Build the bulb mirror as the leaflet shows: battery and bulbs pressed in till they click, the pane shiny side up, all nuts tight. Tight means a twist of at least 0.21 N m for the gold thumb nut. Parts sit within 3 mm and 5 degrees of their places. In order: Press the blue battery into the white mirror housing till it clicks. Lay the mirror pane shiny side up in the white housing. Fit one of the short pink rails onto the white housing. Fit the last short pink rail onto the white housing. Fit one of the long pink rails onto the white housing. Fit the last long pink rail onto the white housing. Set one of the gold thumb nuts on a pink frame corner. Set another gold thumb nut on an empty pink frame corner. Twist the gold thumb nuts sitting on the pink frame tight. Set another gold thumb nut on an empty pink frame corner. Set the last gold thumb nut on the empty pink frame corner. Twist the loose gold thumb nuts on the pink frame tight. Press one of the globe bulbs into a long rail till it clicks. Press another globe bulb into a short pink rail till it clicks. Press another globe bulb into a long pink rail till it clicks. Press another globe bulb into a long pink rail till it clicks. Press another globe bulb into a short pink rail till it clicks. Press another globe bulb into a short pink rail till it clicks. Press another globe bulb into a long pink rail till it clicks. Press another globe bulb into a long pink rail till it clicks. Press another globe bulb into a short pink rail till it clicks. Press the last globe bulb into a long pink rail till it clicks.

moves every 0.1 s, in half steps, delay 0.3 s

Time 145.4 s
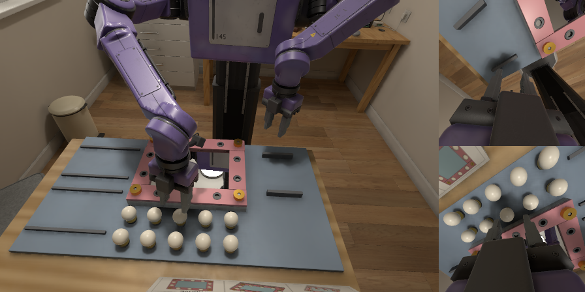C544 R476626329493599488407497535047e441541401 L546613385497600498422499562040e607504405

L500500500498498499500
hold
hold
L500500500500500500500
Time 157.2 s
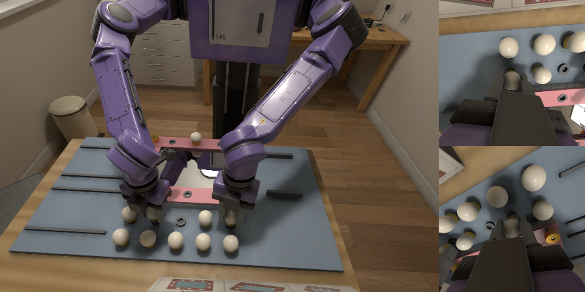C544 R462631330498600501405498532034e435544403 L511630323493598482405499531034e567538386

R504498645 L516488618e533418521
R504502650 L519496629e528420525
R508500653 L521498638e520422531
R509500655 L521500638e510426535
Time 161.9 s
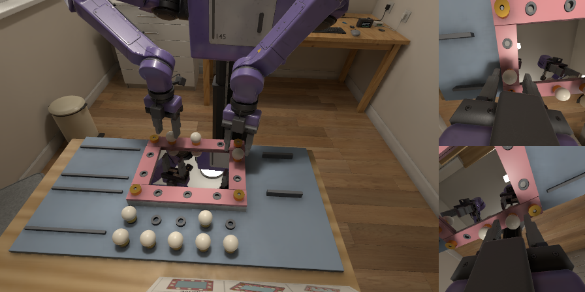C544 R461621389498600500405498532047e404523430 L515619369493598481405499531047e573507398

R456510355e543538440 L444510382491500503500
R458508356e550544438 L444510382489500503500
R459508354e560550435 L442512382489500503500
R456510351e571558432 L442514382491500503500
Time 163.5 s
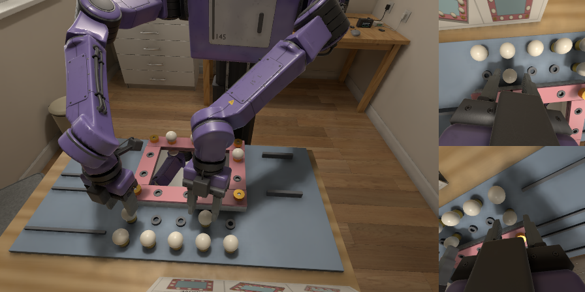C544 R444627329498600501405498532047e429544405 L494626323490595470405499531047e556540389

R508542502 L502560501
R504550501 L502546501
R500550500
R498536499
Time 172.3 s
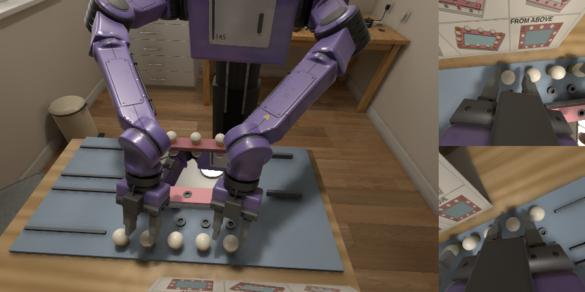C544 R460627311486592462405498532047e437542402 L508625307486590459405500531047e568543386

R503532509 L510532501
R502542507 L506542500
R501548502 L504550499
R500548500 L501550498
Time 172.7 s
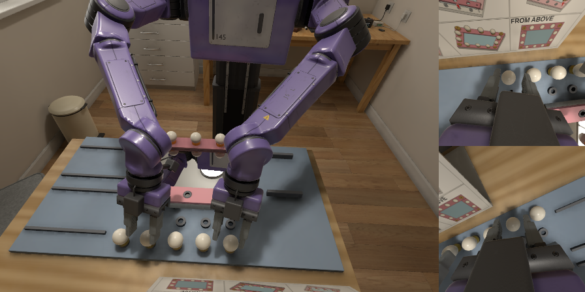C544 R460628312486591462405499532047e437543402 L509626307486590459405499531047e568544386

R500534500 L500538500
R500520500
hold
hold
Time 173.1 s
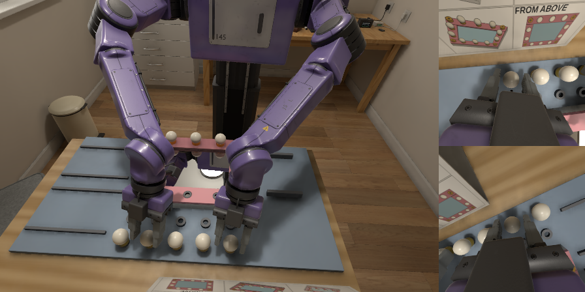C544 R460636312486592462405498532047e439547401 L510634307486590459405499531047e566549386

hold
R500500500500500500480 L500500500500500500480
hold
hold
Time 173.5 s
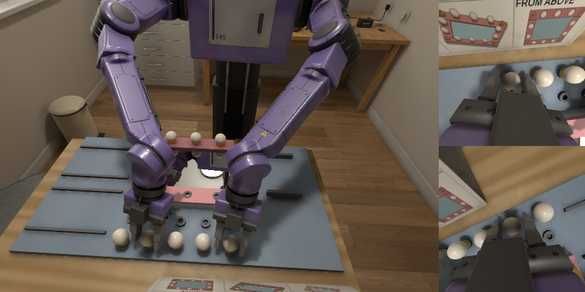C544 R460637312486591462405499532047e440548401 L510635307486590459405499531047e566550386

hold
L500500500500500500492
R501498502500500500492
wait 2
R500500500
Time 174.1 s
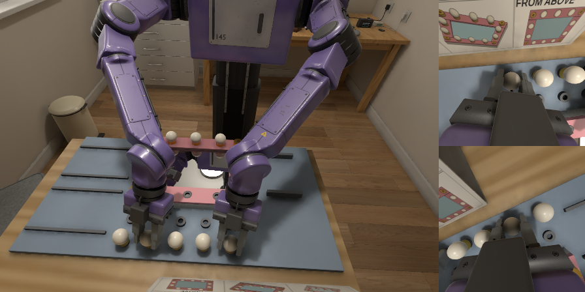C544 R460637312486591462405499532034e440548401 L510635307486590459405499531034e566550386

hold
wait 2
R499488502 L500478500
R499478504 L502454499
R499464510e481474507 L502424499e520450496
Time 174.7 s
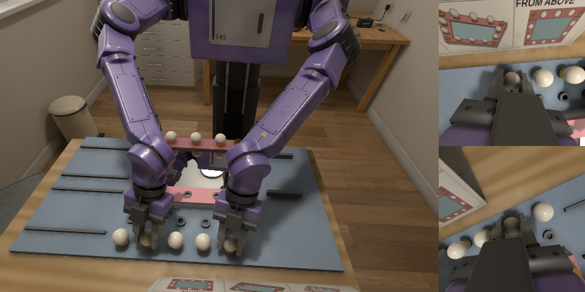C544 R460637312486591462405499532034e439548401 L510635307486590459405499531034e566550386

R499460518e474466509 L503410505e528444498
R499464537e464456516 L503416524
R500472554e461448519 L505432545
R500482569e458448523 L507460580
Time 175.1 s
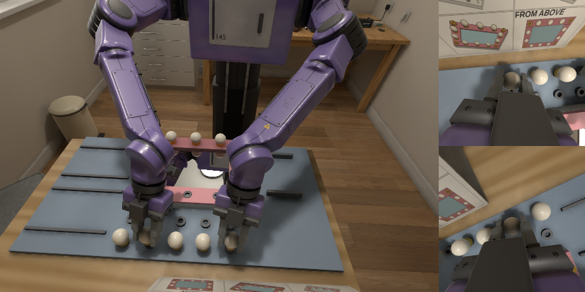C544 R460633313486591462405498532034e437544402 L510626307486590459405499531034e568543386

R500484575e456450526 L512484610
R499484577e460452528 L519500631
R499484579e462454528 L520508640
R501486580e466456529 L520512640
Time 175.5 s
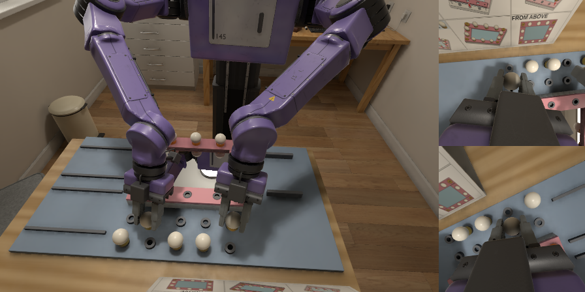C544 R460629323486591462405499532034e431536405 L511618316486590458405499531034e575531387

R503488578e468462528 L519516636
R504492570e473470525 L520526621
R501500559 L519534602
R500508542 L515540574
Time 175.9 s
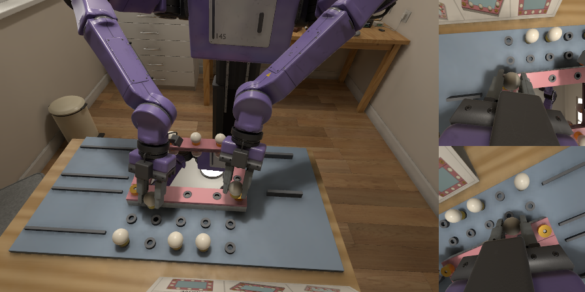C544 R460627335486591462405499532034e424528410 L513619338486590458405499531034e578517391

R501514525 L511540547
R500514513 L506530523
L503518509
hold
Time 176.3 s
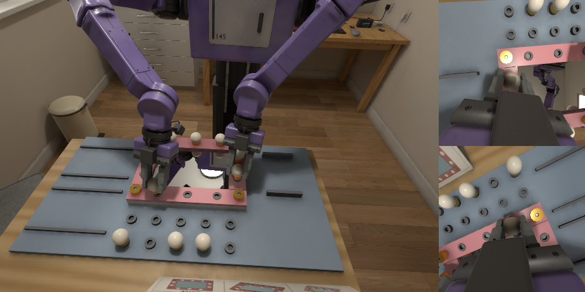C544 R460627343486591462405499532034e422526413 L516624352486590459405499531034e575513394

hold
hold
hold
R501502498 L501500502
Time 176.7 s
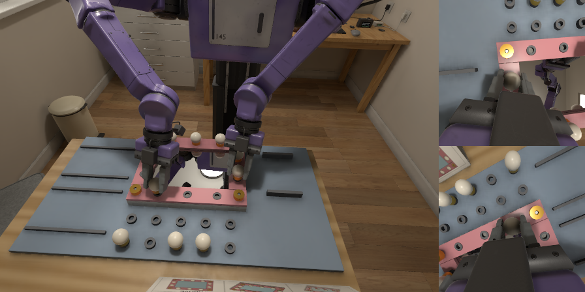C544 R460628344486591462405499532034e422526412 L516627353486590459405499531034e575514393

R501504496
R501510496 L503506505
R501516498 L503514503
R500522500 L501522502
R500524500 L500522500
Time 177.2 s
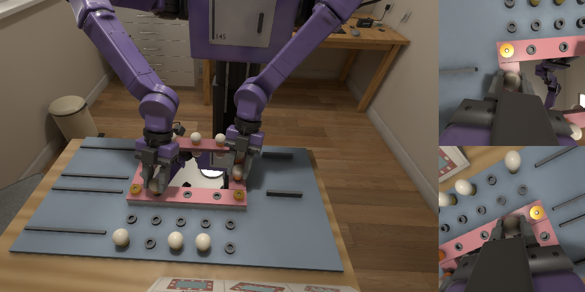C544 R460629343486591462405499532034e422526412 L516627353486590459405499531034e575514393

R500518500 L499518502
L499508502
R499506502 L499502502
R498502501 L499496502
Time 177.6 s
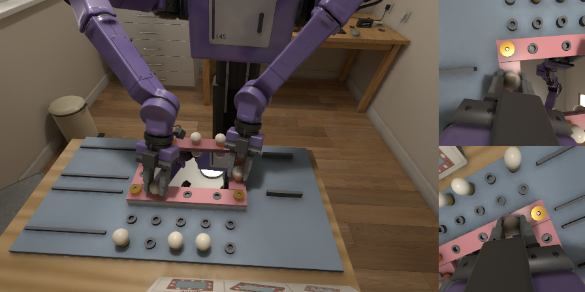C544 R460631343486591462405499532034e423528411 L516629354486590459405499531034e573515393

hold
R498500501
hold
hold
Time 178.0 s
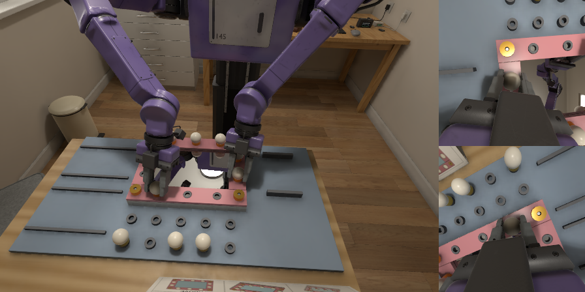C544 R460631343486591462405499532034e423528411 L516630354486590459405499531034e573515393

L500500500
hold
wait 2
R499500502499500502515 L500500500500500500514
R499500502499500502511 L500500500500500500511
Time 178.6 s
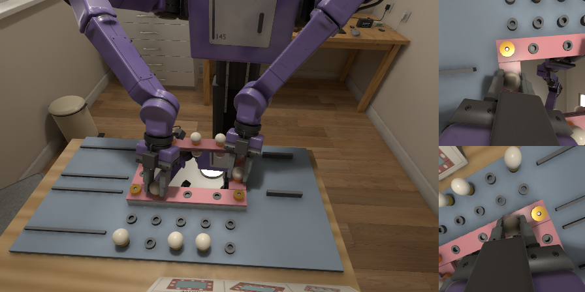C544 R460631343486591462405499532034e423528411 L516630354486590459405499531034e573515393

hold
R500500500
L499498502
R500486500 L501480502
R500470500 L502458501500500500505
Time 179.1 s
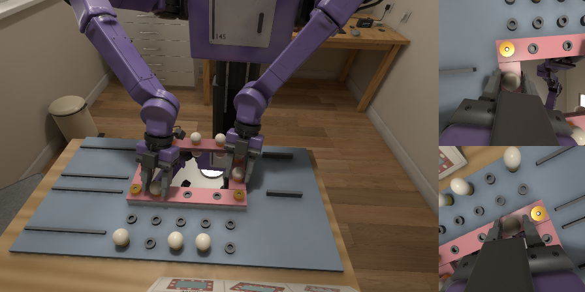C544 R460631343485591462405498532045e423528411 L516630353486590459405499531045e573515393

R499448496 L497436491
R498436493502498499505 L490428478498500499497
R489442476504494499500e487486515 L473444450498500501500e508496502
R476462455506488500497e486508506 L456472418495500503500e492530485
R463486430507484498500e489534495 L442498390495500503500e476562470
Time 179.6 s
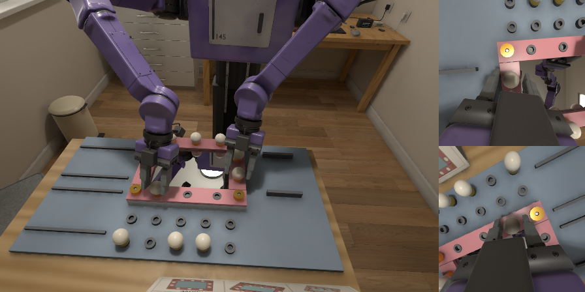C544 R460627343485591462405498532045e422524413 L516623353486590459405499531050e575510395

R453506415509480499500e497550482 L434510375493500502500e462580466
R448514405511478497500e506562475 L433512371493500502500e455588470
R446516404511478499500e515570471 L432512375491500503500e447596474
R446518408509478499500 L434512375491500503500e441606480
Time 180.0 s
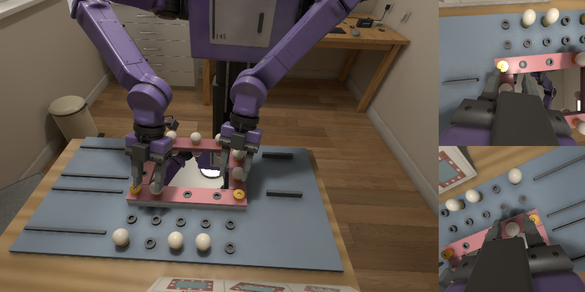C544 R456620336488592464403498526047e421527413 L510618340485589457405499531047e573517392

R449520413509478499500 L433514377491500503500e430618489
R458526431507482498500 L446520396491500503500e435608499
R470530453 L462528426e446592505
R484524476502494499500 L481524459
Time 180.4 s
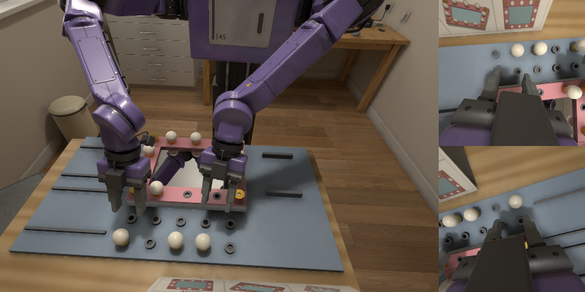C544 R448623320493595469401498514047e424539408 L499620320484587454405499531047e564534388

R494512492 L493514483
hold
hold
hold
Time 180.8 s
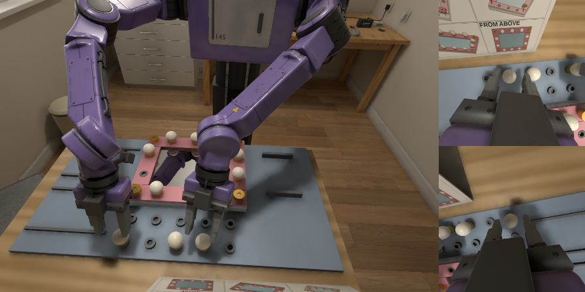C544 R443627313496596472400498507047e429546405 L493624308484586451405499531047e557546388

hold
R506508502 L502520501
R510516503 L504538501
R511530504 L506558502
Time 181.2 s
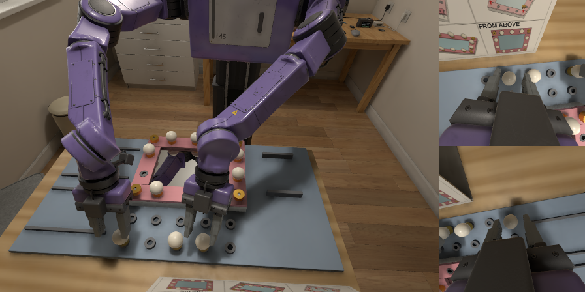C544 R443627313496596471400498507047e429546405 L493624308484585451405499531047e557546389

R508542500 L504562501
R504550499 L502548501
R502550499
R500536500 L502508501
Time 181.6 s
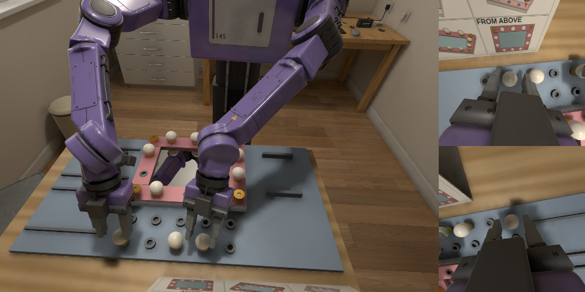C544 R444630313496596471400498507047e430548404 L494630308484585451405500531047e556551389

hold
hold
hold
R500500500498498501480 L500500500500500500480
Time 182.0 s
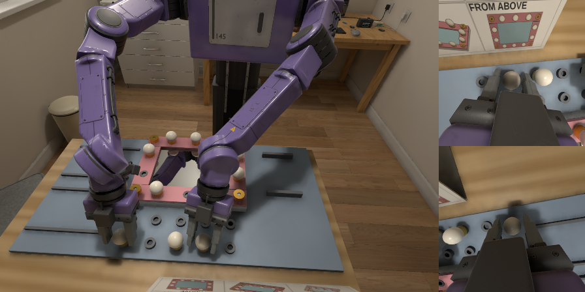C544 R444638313496596472400498507047e432552404 L494635308484585451405500531047e555553389

hold
hold
R499498502500500500500
hold
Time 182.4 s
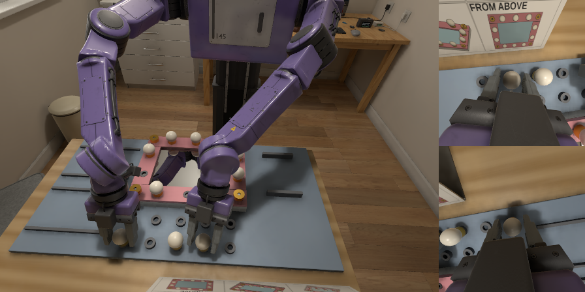C544 R444638313496596471400498507035e432552404 L494635308483585450405500531035e555553389

R500500500500500500492 L500500500500500500492
R500500500
R500500500500500500500
hold
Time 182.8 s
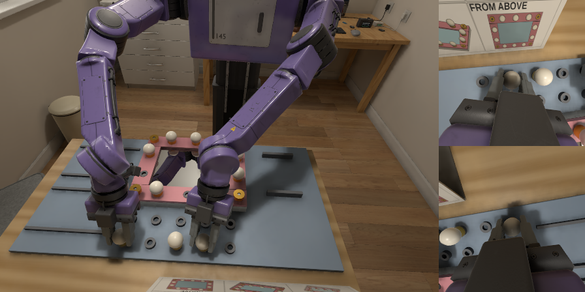C544 R444638313496595471400498506034e432552404 L494635308484585450405500531034e555553389

hold
R502478501 L502488501
R502454499 L501478502
R502424501e479460506 L504464507
R503410505 L506462521
R503414524 L510464536
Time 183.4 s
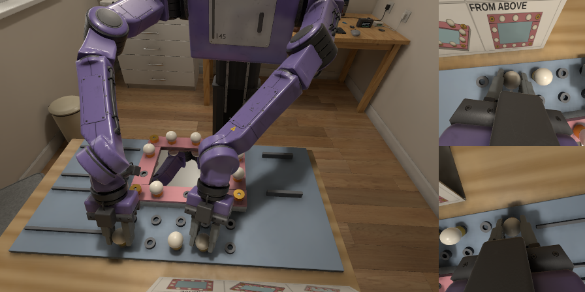C544 R444636313496595471400498506034e431550404 L494634308484585450405500531034e555552389

R507430546 L513474554e531428495
R507458581 L518480564e532424499
R505484608 L520484573e527428502
R507502628 L520484573
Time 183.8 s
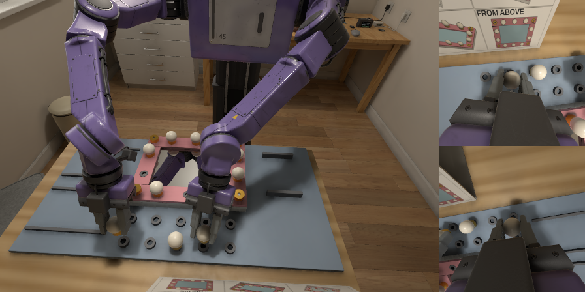C544 R445622315496595470400498506034e426541407 L495628312483585450405500531034e559542388

R507512636502500499500e430458566 L518484577
R509514641e432466571 L519486575
R510516639e439474569 L519486575
R511522627e450484560 L519492568
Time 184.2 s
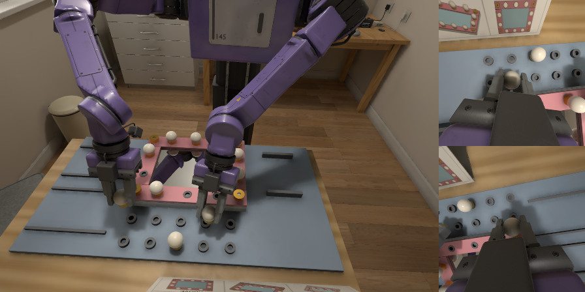C544 R446620333496595470400498506034e414532417 L498626324483585450405499531034e563530389

R511532608e463494545 L517498562
R508540578e478506525 L513508546
R504540547e489512509 L510514530
R501530523 L504514514
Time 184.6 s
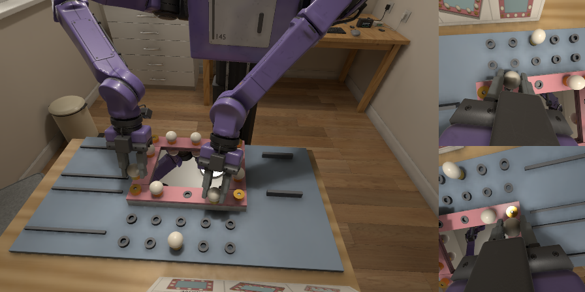C544 R447623354496595470400498506034e405528427 L501624335483585450405499531034e563521392

hold
hold
hold
hold
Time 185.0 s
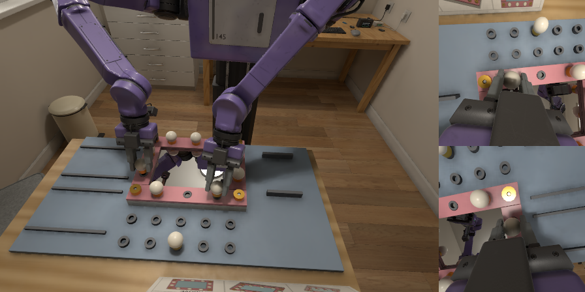C544 R447629360496596471400498506034e403530428 L502626339484585451405500531034e563520393

hold
R499502498
R499504496 L502502501
R499510498 L501510502
R499516498 L501518502
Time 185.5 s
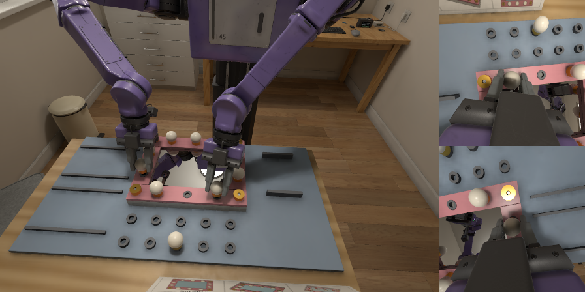C544 R447629360496596471400498506034e403530428 L502626339484585450405500531034e563520393

R500520500 L501524502
R500522500 L502524501
R500516500 L501520502
hold
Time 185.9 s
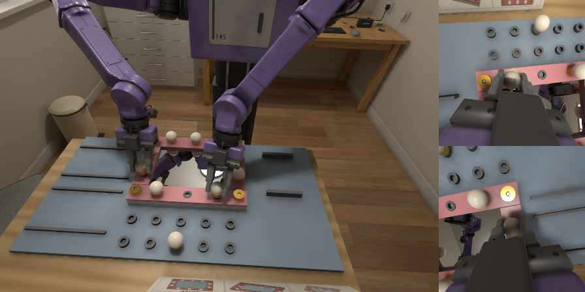C544 R447630359496596471400498506034e403531427 L502627339483585450405500531034e562521392

R500502500 L501504504
R500498500 L501500504
R500496500
L501498504
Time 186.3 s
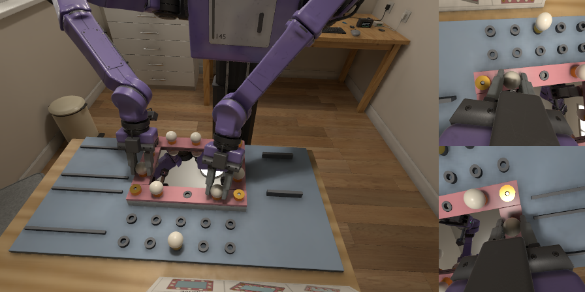C544 R447632359496596471400498506034e404531427 L502629339483585450405500531034e561522392

hold
hold
L500498500500500500500
hold
hold
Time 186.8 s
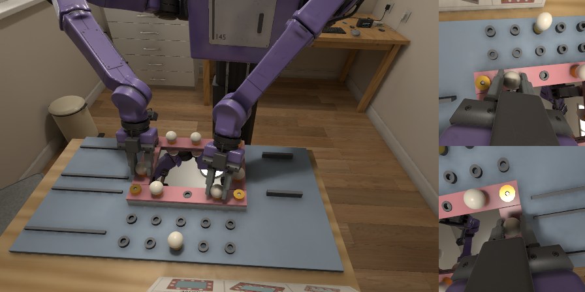C544 R447632359496596471400498506034e404531427 L502629339483585450405500531034e561521392

hold
R500496500500500500514 L501498502500500500514
R500496500500500500511 L501498502500500500511
hold
L500500500
hold
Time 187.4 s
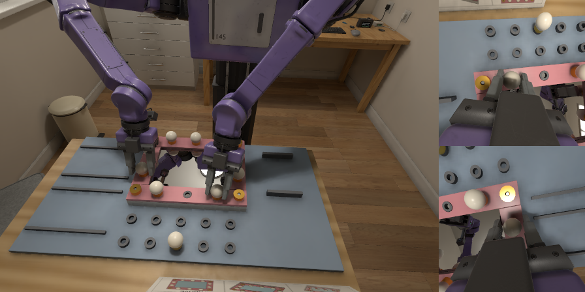C544 R447631359496596471400498506048e404531427 L502629339483585450405500531045e561521392

R500486500 L500488500
R500464500 L501470502
R507440492 L506448502502500501500
R514428481498500499500 L510434503502500499500
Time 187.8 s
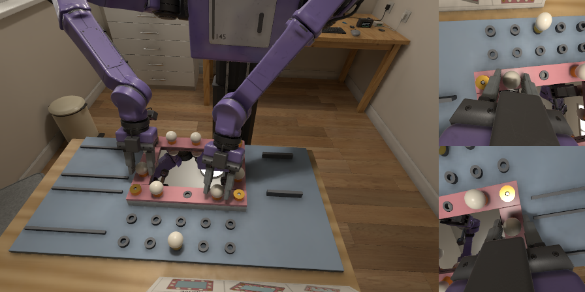C544 R447631359496596471400498506045e404531427 L502629339484585450405500531045e561521392

R530440455496500501500e525478480 L527436502509500497500e551466505
R546462426494500500505e544490453 L549448503516500495500e570476498
R559486401494500500500e566506428 L575466500525500493500e591492490
R569498385494500500497e580516418 L594478499530500490500e600502487
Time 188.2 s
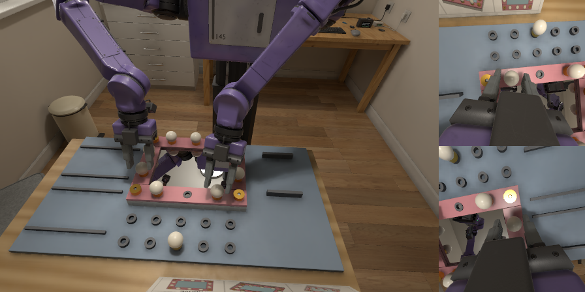C544 R448621357496595470400498506045e404526428 L503619339484586451405500531045e565515394

R571502377491500501500e586524417 L606486501535500490500e604512488
R571502377489500501500e588532422 L610486502537500488500e599518491
R571502377489500501500e592540430 L612486503537500488500e591520496
R571502377490500499500 L610486502537500488500e580522499
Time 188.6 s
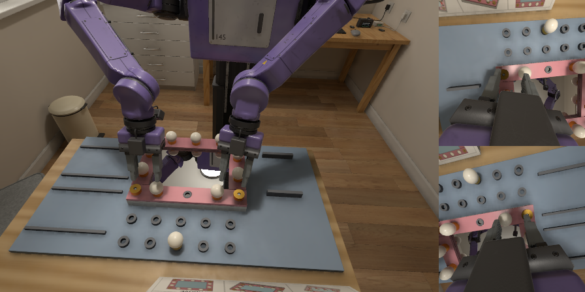C544 R458620340496594467400498506047e416528416 L516615339488592464405499531045e580514393

R564510386490500499500 L608490502535500488500e568522502
R558518400492500500500 L604494502535500488500e556520502
R542530425492500500500 L585506503528500490500e536522498
R528536450 L558514503521500492500e518520495
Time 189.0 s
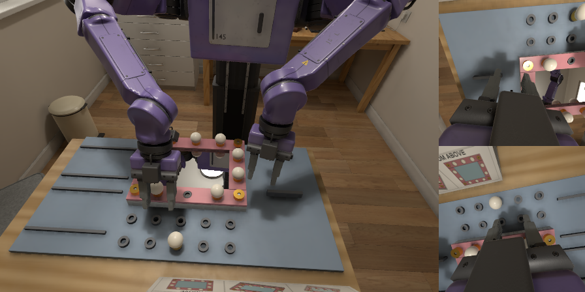C544 R470620321496593463400498507047e431535405 L533612340493598483405499531045e594517393

R512530474 L532518504514500494500
R502520488 L514512502
hold
hold
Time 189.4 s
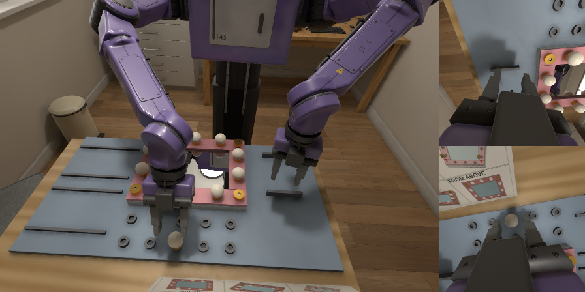C544 R476625311496592460400498507047e442543401 L545614340498600496405499531045e599520393

hold
hold
hold
R501508502
